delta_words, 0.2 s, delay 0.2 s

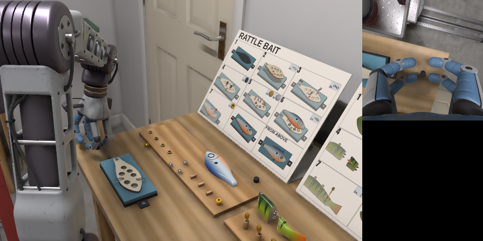R -254 567 837, -17 97 -17, -70 0 71, 22, tips 18 -19 130, 18 19 130, -18 19 131, -18 -19 131. Camera 589, 0 50 86, 100 0 0

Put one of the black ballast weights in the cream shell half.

R right 1 down 12 away 1 ccw 1 close 1t500500501i500500500m500500500r500500500
